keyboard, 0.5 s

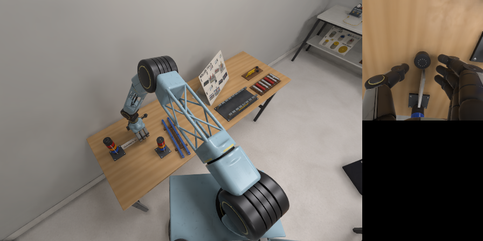R -309 1052 589, 0 100 0, 68 0 -73, 68, tips 0 -46 176, 30 45 178, 0 45 178, -30 44 178. Base. Camera 1893, 0 83 56, 100 0 0

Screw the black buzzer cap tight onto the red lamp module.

> d5 f28 w7
